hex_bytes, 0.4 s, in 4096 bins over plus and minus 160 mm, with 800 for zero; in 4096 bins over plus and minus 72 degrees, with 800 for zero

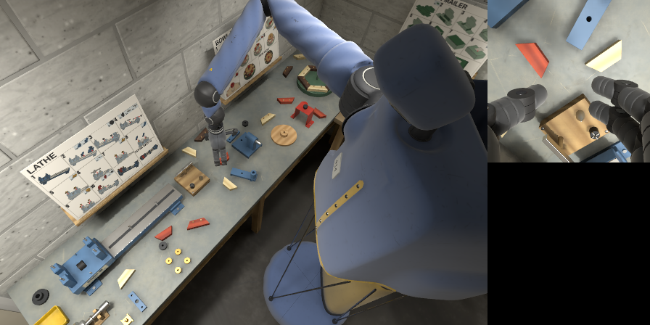R -108 1096 737, 0 100 0, 16 0 -99, 48, tips 0 -36 177, 15 34 178, -15 35 178. Base. Camera 2106, 0 84 54, 100 0 0

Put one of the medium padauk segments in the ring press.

56BC0087980D8007C8AD3800800800800800800800800800800800800
